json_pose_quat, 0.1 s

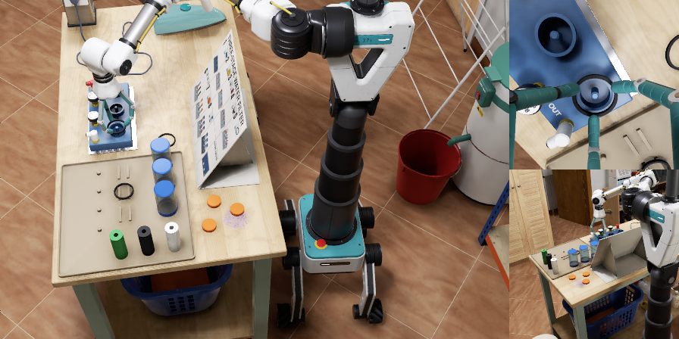R -56 -738 932, 0 0 -100, 82 57 0, 45, tips 0 -27 199, 27 15 199, -26 14 199. Base. Camera 1321 -378 2414, -62 4 -78, 5 100 1
{"arm": {"position": [-0.056, -0.738, 0.932], "rotation": [0.003, -0.466, -0.885, -0.001], "gripper": 0.045, "thumb": [0.000, -0.027, 0.199], "index": [0.027, 0.015, 0.199], "middle": [-0.026, 0.014, 0.199]}, "base": [0.000, 0.000, 0.000]}

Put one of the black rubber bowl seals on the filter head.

{"arm": {"position": [-0.056, -0.738, 0.928], "rotation": [0.004, -0.466, -0.885, -0.001], "gripper": 0.031, "thumb": [0.000, -0.018, 0.197], "index": [0.015, 0.009, 0.196], "middle": [-0.014, 0.007, 0.196]}}
